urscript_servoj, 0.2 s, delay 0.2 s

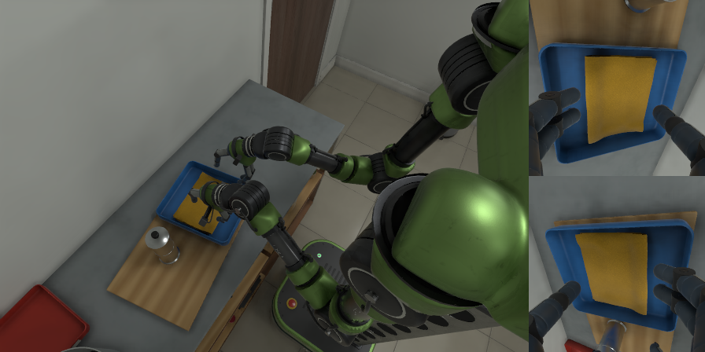R joints -31 2 115 -15 -57 -155, 534 28 148, 31 21 -93, -93 -15 -34, 75, tips 0 -46 145, 12 45 147, -12 45 146. L joints -13 -10 127 -20 -60 -157, 511 168 148, 34 1 -94, 93 14 34, 74, tips 0 46 145, 12 -45 147, -12 -45 146. Torso joints 606. Base. Camera 183 422 978, 26 -45 -85, -84 -55 4
servoj([-0.5422, 0.0289, 2.0006, -0.2545, -1.0030, -2.7085]) # right
rq_move(104) # right
set_thumb([0.000, -0.046, 0.145]) # right
set_index([0.012, 0.045, 0.147]) # right
set_middle([-0.012, 0.045, 0.146]) # right
servoj([-0.2267, -0.1715, 2.2170, -0.3433, -1.0543, -2.7486]) # left
rq_move(105) # left
set_thumb([0.000, 0.046, 0.145]) # left
set_index([0.012, -0.045, 0.147]) # left
set_middle([-0.012, -0.045, 0.146]) # left
set_torso([0.606])
set_base([0.000, 0.000, 0.0000])

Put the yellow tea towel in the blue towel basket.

servoj([-0.5595, -0.0312, 2.1249, -0.2741, -1.0740, -2.7076]) # right
rq_move(65) # right
set_thumb([0.000, -0.059, 0.146]) # right
set_index([0.012, 0.058, 0.147]) # right
set_middle([-0.012, 0.058, 0.146]) # right
servoj([-0.2579, -0.2183, 2.3109, -0.3798, -1.1152, -2.7404]) # left
rq_move(66) # left
set_thumb([0.000, 0.059, 0.146]) # left
set_index([0.012, -0.058, 0.147]) # left
set_middle([-0.012, -0.058, 0.147]) # left
set_base([0.000, 0.000, 0.0002])
